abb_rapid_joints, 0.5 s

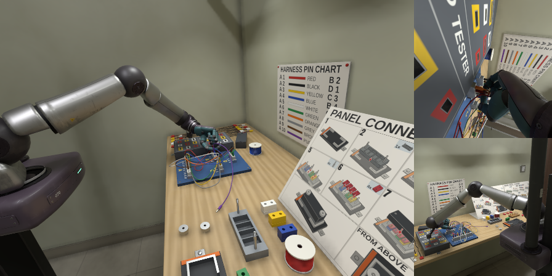R joints -31 75 28 57 -92 87 62, 609 263 54, 0 -82 -57, 100 0 1, 0, tips 15 40 106, 19 55 110, 6 45 63, -10 43 55, -22 42 50. Torso joints 663. Base. Camera 482 -495 405, 13 93 -35, 98 -18 -12
MoveAbsJ [-31.3,75.2,27.8,56.8,-92.0,87.2,61.7], vmax, fine, tool0;
g_MoveTo 0.0;
Set_thumb [15.5,40.0,106.3];
Set_index [18.7,55.5,110.1];
Set_middle [6.3,45.2,62.7];
Set_ring [-10.0,43.4,55.5];
Set_little [-21.9,41.6,50.4];
Set_torso [663.1];
Set_base [0.0,0.0,0.0];

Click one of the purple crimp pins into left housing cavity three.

MoveAbsJ [-31.1,74.8,27.8,58.0,-91.8,87.0,62.3], vmax, fine, tool0;
Set_thumb [19.8,57.7,93.9];
Set_index [22.7,34.6,93.8];
Set_middle [6.3,45.2,62.8];
Set_ring [-10.1,43.7,55.4];
Set_little [-21.5,41.6,50.4];
Set_base [0.0,0.1,0.0];
